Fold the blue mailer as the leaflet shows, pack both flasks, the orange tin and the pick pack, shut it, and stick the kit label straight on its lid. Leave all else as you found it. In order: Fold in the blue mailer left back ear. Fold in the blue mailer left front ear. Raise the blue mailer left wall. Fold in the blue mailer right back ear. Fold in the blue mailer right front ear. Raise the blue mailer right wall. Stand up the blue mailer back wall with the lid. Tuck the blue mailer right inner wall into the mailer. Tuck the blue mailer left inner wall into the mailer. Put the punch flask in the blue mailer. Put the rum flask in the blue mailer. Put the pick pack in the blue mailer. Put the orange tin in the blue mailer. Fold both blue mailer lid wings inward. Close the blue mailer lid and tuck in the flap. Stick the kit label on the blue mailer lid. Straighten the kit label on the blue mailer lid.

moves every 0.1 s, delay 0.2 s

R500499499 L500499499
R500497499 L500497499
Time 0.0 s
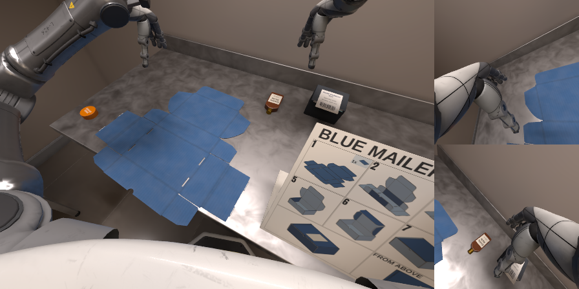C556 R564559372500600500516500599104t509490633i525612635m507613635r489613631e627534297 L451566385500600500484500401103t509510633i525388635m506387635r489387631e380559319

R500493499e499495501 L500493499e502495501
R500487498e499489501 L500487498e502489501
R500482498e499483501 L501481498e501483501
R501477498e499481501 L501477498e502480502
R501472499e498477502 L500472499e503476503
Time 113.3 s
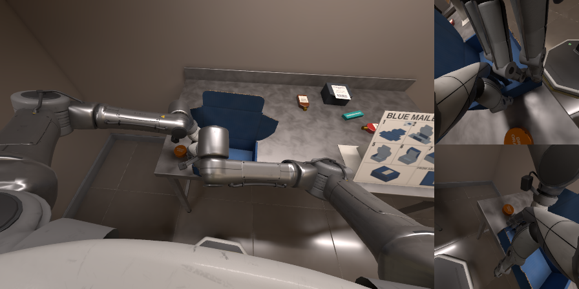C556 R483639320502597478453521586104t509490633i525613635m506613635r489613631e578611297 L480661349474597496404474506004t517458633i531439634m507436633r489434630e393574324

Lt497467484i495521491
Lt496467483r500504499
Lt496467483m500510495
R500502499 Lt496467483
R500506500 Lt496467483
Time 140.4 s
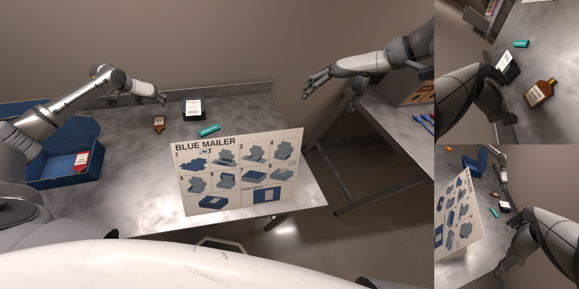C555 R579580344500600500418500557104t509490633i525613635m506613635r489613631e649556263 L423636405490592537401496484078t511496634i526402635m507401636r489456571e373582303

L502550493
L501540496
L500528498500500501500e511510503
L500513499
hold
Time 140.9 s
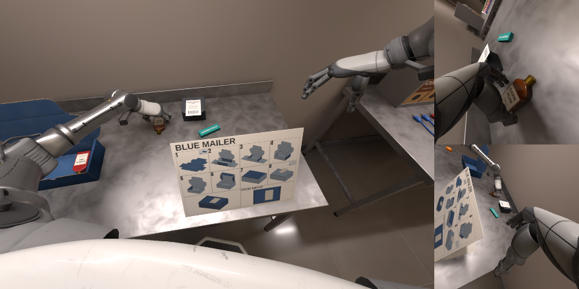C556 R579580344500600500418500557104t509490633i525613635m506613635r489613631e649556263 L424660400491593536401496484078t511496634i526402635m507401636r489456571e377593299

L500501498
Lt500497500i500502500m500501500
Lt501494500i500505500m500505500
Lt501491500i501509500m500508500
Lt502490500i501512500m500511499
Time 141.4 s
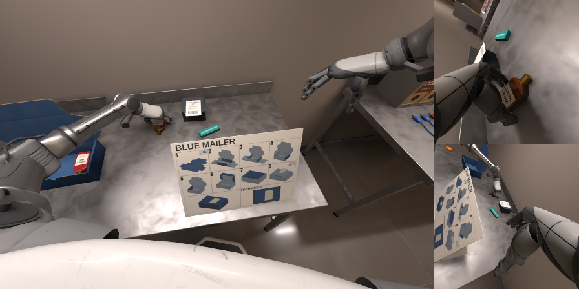C555 R579580344500600500418500557104t509490633i525613635m506613635r489613631e649557263 L424663401490593537401496485077t511495634i525402635m507402636r489456571e378594300

Lt502489500i501513500m500511499
Lt502490500i500512500m500511500
Lt500491500i500504500m500504500
Lt501476495i499510499m499510497r500500497
Lt504460488i499517497m499517494
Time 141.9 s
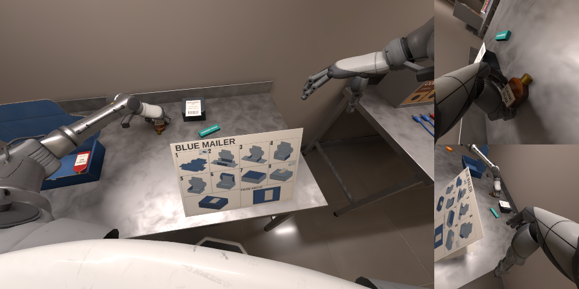C555 R579580344500600500418500557104t509490633i525613635m506613635r489613631e649557263 L425663401490593537401496485053t513484634i525415635m507415636r489456571e378594300

Lt504459487i499520497m499520494r500500497
Lt504458486i499524495m499524493r500500497
Lt504458486r500500497
Lt504458486r500500497
Lt503460487i498523496r500499497
Lt503462488i498521496m500521494r500499497
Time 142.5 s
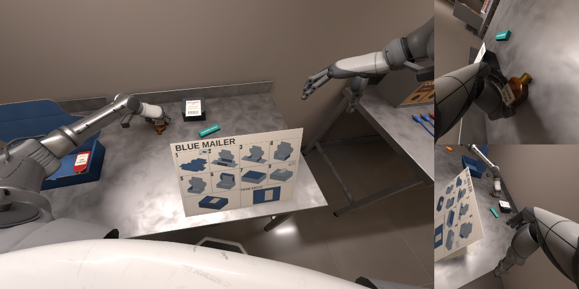C555 R579580344500600500418500557104t509490633i525613635m506613635r489613631e649557263 L424663401490593537401496485049t513481634i525415635m507415635r489456566e378594300

L499497499t502466490i499519497m500519495r500499497
L499478499t502468491i499518497m500518495
L499457499t502469491i499517497r500499498
L499445497t502469492i498516498m499517496
L497446492t502470493r499499499
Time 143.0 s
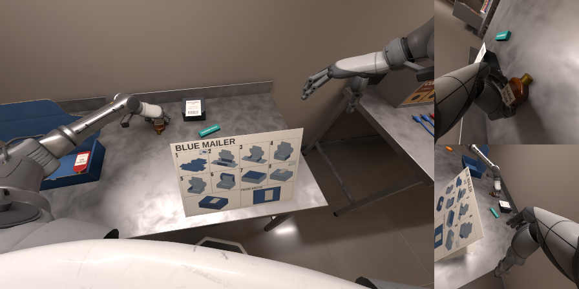C556 R579581344500600500418500557104t509490633i525613635m506613635r489613631e649557263 L424660400490593536401495484050t513481634i526415635m508415635r489455561e377593299

L490455480t502469492
L483467468t502469492i499516497
L479482458500499499500t502469492
L476493453t502468492
L475498451499499500500t502468491m499517495
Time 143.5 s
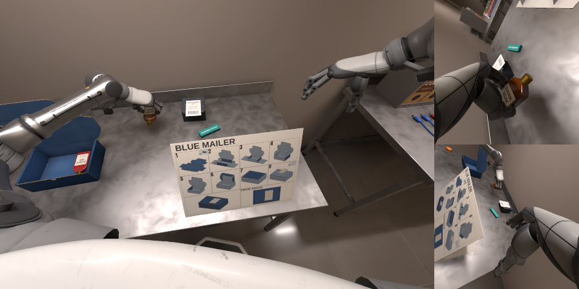C556 R579581344500600500418500557104t509490633i525613635m506613635r489613631e649557263 L420636393489592537401495484050t513482634i526415636m507415635r488454560e365580293

L476499451499499500500t502468491i498516497
L476500451t502468491
L474500452t502466491i498517497m499518495
L470499455499499500500t502465491e486457467
L465499460t502465490i499518497m499519495e490453472
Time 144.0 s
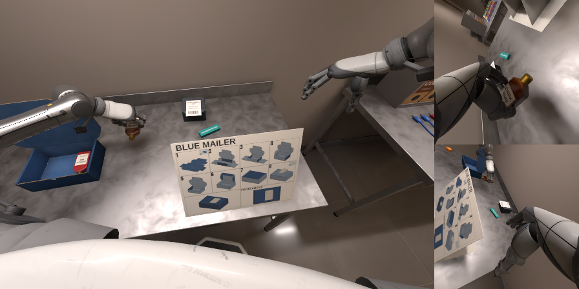C555 R579580344500600500418500557104t509490633i525613635m506613635r489613631e649557263 L408635369489592537402495482050t513482634i526415635m507415635r488454560e352567271

L458499468t502465490
L453500477499499500500t502466491i499517497m499518495
L449499484t502466491i498517497
L447499486t502467491
L447499487500499500500t502467491i498516497m499517495
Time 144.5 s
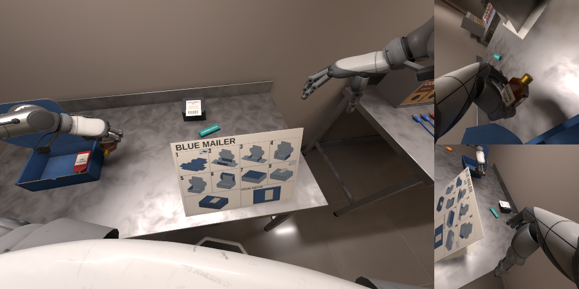C555 R579580344500600500418500557104t509490633i525613635m506613635r489613631e649557264 L389635351489592537402496481050t513482634i526416635m507416635r488454560e347545256

L447499487t502467491
L447499488t502467491e499513485
L448499488499499501500t502466491i499517497m499518495e500510491
L448499488499498501500t502466491e500510496
L448500488t502466491e501514497
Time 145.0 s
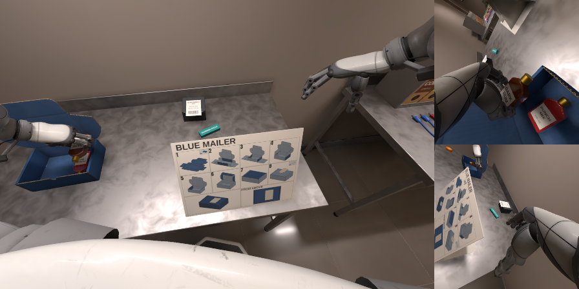C555 R579580344500600500418500557104t509490633i525613635m506613635r489613631e649557264 L361634344489592537402496480050t513482634i525415635m507415635r488454560e346551244

L448504488t502466491e502517501
L452510488500499500500t502467491e502518508
L463527490t501467491
L476540494t501467491
L489547497t501467491
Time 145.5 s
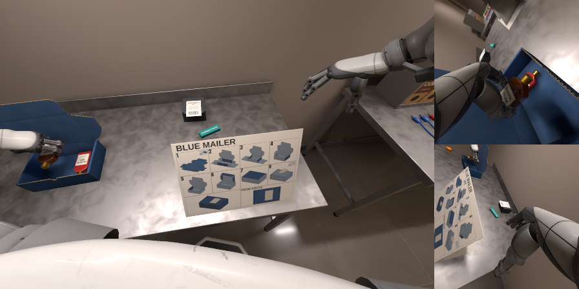C555 R579581344500600500418500557104t509490633i525613635m506613635r489613631e649557264 L335638339489593536402496479050t513482634i526415635m507416635r488454560e347560243

L497546498t501467491
L501537498t501467491e507524511
L502524499t501467491
L502511499t501467491m500517495
Lt501467491
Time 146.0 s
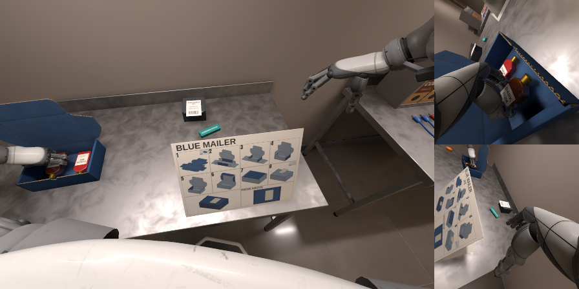C555 R579580344500600500418500557104t509490633i525613635m506613635r489613631e650557263 L328659337489593536402497478050t513482634i526415635m507416635r488454560e351577249

Lt501467491
Lt501466491
L500499499t501466491
Lt501466491
L501499499t501466491
Lt501466491
L501498499t501466491
Lt501466491
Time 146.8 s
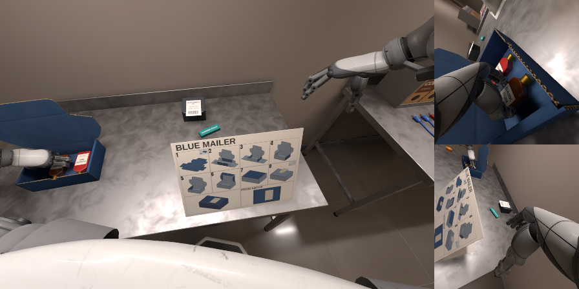C555 R579580344500600500418500557104t509490633i525613635m506613635r489613631e649557264 L328662337488593536403496478050t513482634i526416635m508416635r488454560e351578250

Lt501466491
Lt501466491i498516497
Lt501468492
L500499499t500484497i499507499m499508498
Lt500501500i501500500m500500501
Lm500499500
Li500499500
L501499499t500499500i500499500m500499500
Lt500500499i500498500m500498500
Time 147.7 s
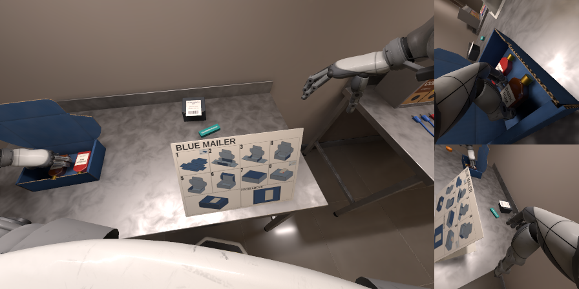C555 R579580344500600500418500557104t509490633i525613635m506613635r489613631e649557264 L328662337488593536403496478054t513485634i526415635m508414635r488454560e351578250

Lt499504500i500494500m500494500r500501501
Lt499509500i500489500m500492500r500502505
Lt499507500i500488500m499495500r501501506
Lt500503500i500491500m499499500r501501506
Lt500499500r500501506
Lr500501505
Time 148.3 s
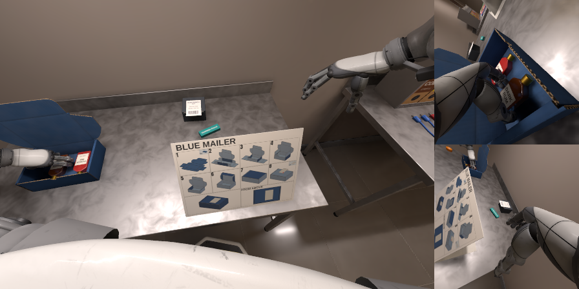C555 R579580344500600500418500557104t509490633i525613635m506613635r489613631e649557264 L328662337488593536403496478071t512492634i526404635m507407635r489455565e351578250

L501485499i500499500
L501463499i500501500
L503448499i500504500
L508444500i500501500e491458489
L521453504t501496500i500502500m500504500
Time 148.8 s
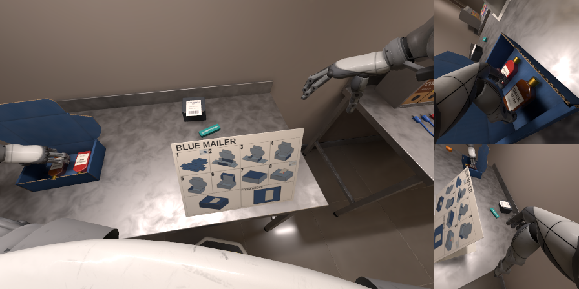C555 R579580344500600500418500557104t509490633i525613635m506613635r489613631e650557263 L328652337488592536403496478070t512491634i526402635m507408635r489456571e350573248

L536467510t501493500i500505500m500505500
L547482513t501495500i500509500m500505500
L553492514500500500500t501496500i500511500m500505500e499484503
L555497514t501497500i500505500m500505500e499483508
L555499514t501497500i500505500e500486513
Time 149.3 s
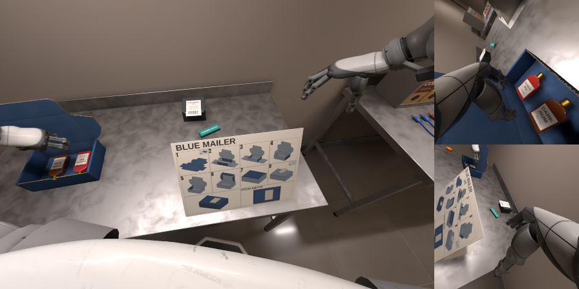C555 R579581344500600500418500557104t509490633i525613635m506613635r489613631e649557264 L344635342487593536403495478058t513485634i526410635m507413636r489456571e346556243

L555499514t500499500i500501500m500501500e500488517
L555497515t501489499i499507500m500506499r500500499e501487522
L555499514t500499500i500501500m500501500r500500501e502491525
L556498514t500494499i500504499m500503499r500501500e503495524
L556498514t499504501i501499500m500497500r500500501e503505523
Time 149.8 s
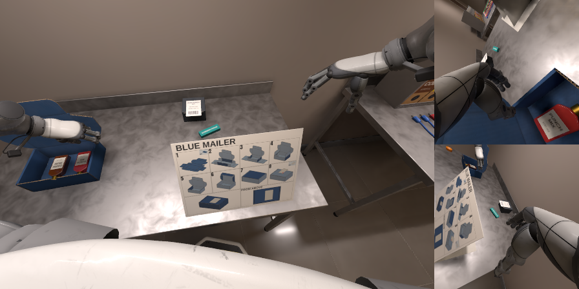C555 R579581344500600500418500557104t509490633i525613635m506613635r489613631e649557264 L372636350487593535403495478043t514478634i525418635m507419635r489456570e347548251

L555499514m500498500e503516523
Re499502502 L555498515501500499500e504528521
L555499515t500501500i500499500
L554498515501504499500
L551499514500510500500
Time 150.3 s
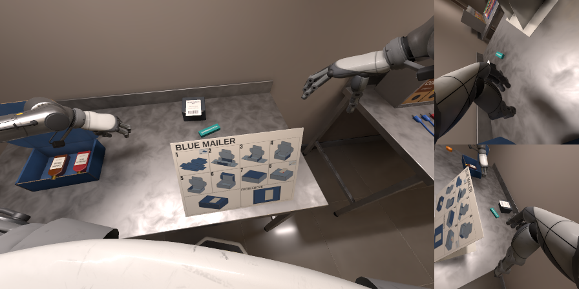C555 R579580344500600500418500557104t509490633i525613635m506613635r489613631e649557264 L401635358487593535403495478047t513481634i526418635m507417635r489456571e348550263

L547499513500515500500
L546499513500518500500
L545499513499520499500
L545499514499520500500
L544499515499520500500
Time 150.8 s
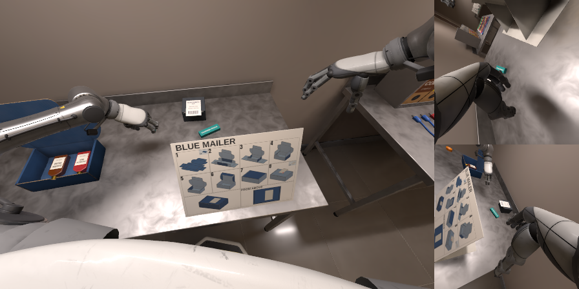C555 R579580344500600500418500557104t509490633i525613635m506613635r489613631e649557264 L427635366495593536400494500047t513481634i526417635m507417635r489456572e354569277

L544499515499519500500
L544499516499519500500
L544499516499519500500
L544499516499519500500
L544499516499519500500
